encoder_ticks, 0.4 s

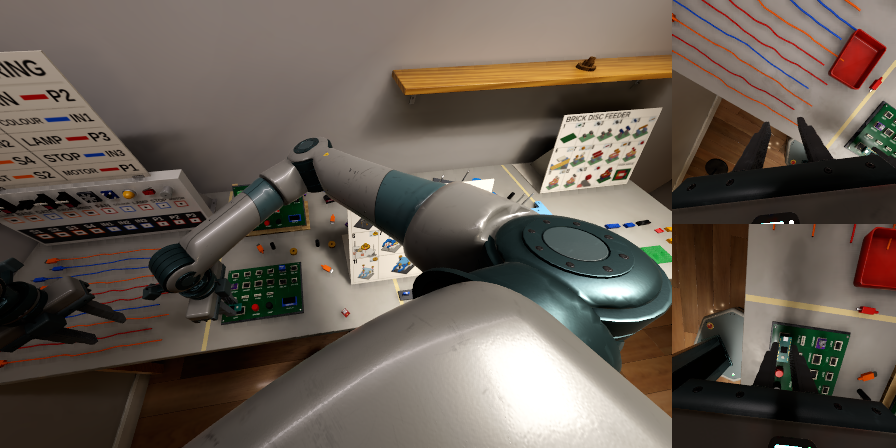R joints 73 2 -101 105 70 -84 -139, 424 108 56, 0 0 -100, 91 -42 0, 21. L joints 98 61 -119 118 -98 69 73, 505 355 127, 0 0 -100, 27 -96 0, 50. Torso joints 782. Base. Head -33 54. Camera 117 -37 697, 49 -32 -81, -55 -84 0
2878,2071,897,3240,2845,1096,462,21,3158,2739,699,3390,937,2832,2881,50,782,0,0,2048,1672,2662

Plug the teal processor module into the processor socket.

2861,2070,882,3224,2826,1111,456,0,3158,2739,699,3390,937,2832,2881,50,782,0,0,2048,1672,2662
